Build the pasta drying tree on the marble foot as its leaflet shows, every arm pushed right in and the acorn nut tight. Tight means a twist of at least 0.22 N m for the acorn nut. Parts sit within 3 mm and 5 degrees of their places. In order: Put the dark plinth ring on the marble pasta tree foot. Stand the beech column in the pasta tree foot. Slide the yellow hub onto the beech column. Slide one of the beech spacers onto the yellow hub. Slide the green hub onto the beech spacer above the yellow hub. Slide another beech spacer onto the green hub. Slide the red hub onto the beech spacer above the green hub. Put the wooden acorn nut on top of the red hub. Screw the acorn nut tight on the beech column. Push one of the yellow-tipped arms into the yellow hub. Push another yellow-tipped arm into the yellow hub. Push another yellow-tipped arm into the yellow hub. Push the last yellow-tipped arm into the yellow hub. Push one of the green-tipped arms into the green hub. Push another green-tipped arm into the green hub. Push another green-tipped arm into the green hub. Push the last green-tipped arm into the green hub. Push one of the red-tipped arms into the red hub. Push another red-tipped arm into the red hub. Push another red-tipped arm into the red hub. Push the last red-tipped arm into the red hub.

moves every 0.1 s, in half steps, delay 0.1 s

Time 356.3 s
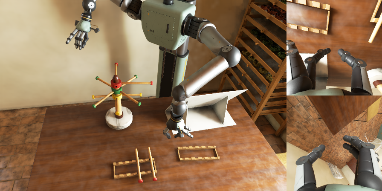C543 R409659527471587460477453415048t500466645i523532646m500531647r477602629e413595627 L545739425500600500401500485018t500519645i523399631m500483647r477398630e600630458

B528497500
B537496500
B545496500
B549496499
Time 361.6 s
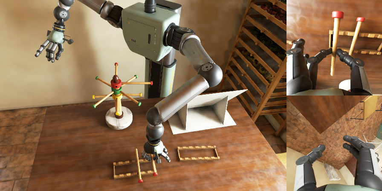C543 R380660494471587460477453415048t500466645i523532646m500531647r477602629e385595594 L515741391500600500401500485006t500513644i523418644m500490646r477420644e571632425

L488478502
L474458503
L458434506e473466499
L449416508500502500500e465454501
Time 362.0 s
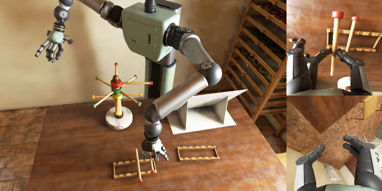C543 R380660494471587460477453415048t500466645i523532646m500531647r477602629e385596594 L510732392500600500401500485006t500513644i523419644m500490646r477422645e568627425

L442408514
L440406518
L440406524500502500500
L441406530e451448510
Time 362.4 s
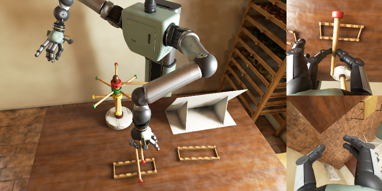C543 R380660494471587460477453415048t500466645i523532646m500531647r477602629e385595594 L497713395500600500401500487006t500513644i523419644m500490646r477422645e561618426

L440406536500502500500e448436516
L439410545e447432523
L440418557502502500500e448436525
L442424566502504500500e450438528
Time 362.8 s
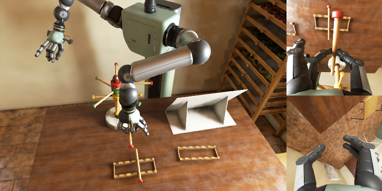C543 R380659494471587460477453415048t500466645i523532646m500531647r477602629e385595594 L484693404500600500401500488006t500513644i523419644m500490646r477422645e551603430

L446440580e459446528
L452456589500502500500e466464523
L461474593e470468522
L471488589e474470521
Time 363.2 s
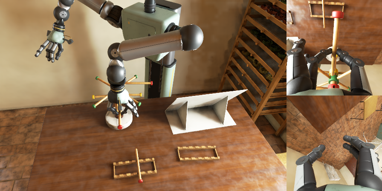C543 R380660494471587460477453415048t500466645i523532646m500531647r477602629e385595594 L473684423500600500401500489006t500513644i523419644m500490646r477422645e544593436

L480496575e480482514
L488500553
L497500527
hold
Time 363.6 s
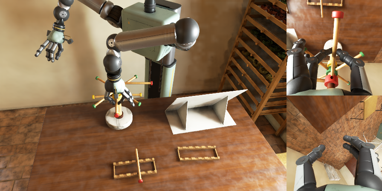C543 R380660494471587460477453415048t500466645i523532646m500531647r477602629e385595594 L469683435500600500401500489006t500513644i523419644m500490646r477422645e542591438

hold
L502500500
L502498502500502500500
L502498502
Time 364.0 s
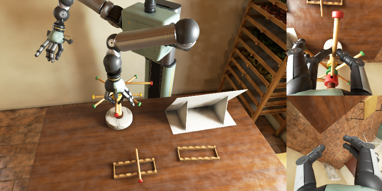C543 R380660494471587460477453415048t500466645i523532646m500531647r477602629e385595594 L469684435500600500400500490006t500513644i523419644m500490646r477422645e542591438

hold
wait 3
L504500499
hold
hold
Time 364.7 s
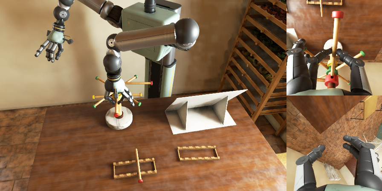C543 R380660494471587460477453415048t500466645i523532646m500531647r477602629e385595594 L470684435500600500400500490006t500513644i523419644m500490646r477422645e542591438

L502498502
hold
L503498504
L502500508
L501502514500498500500
L500504518
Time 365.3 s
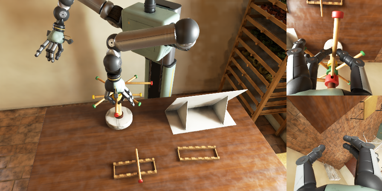C543 R380660494471587460477453415048t500466645i523532646m500531647r477602629e385595594 L469684435500600500400500490006t500513644i523419644m500490646r477422645e541591438

L502502518
hold
hold
hold
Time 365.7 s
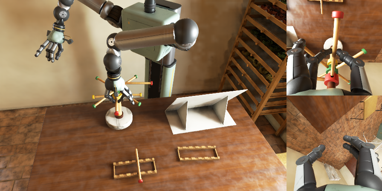C543 R380660494471587460477453415048t500466645i523532646m500531647r477602629e385595594 L469684438500600500401500489006t500513644i523419644m500490646r477422645e541591438

L502500502
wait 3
L501498506
L502498510
L501500514
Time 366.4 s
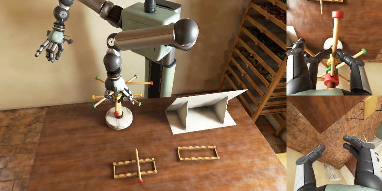C543 R380660494471587460477453415048t500466645i523532646m500531647r477602629e385595594 L469684439500600500401500489006t500513644i523419644m500490646r477422645e541591438

L501500514
L502498510
hold
hold
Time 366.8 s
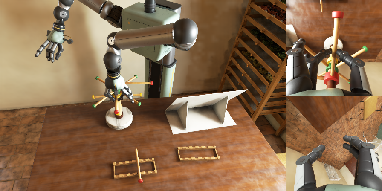C543 R380660494471587460477453415048t500466645i523532646m500531647r477602629e385595594 L469685441500600500401500490006t500513644i523419644m500490646r477422645e540591438

hold
hold
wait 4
L502498508
L501498516
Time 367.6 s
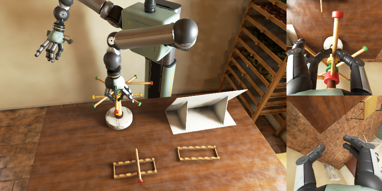C543 R380660494471587460477453415048t500466645i523532646m500531647r477602629e385595594 L469685441500600500401500489006t500513644i523419644m500490646r477422645e540591438

L502498520
L502500518
L500500512
L501498506
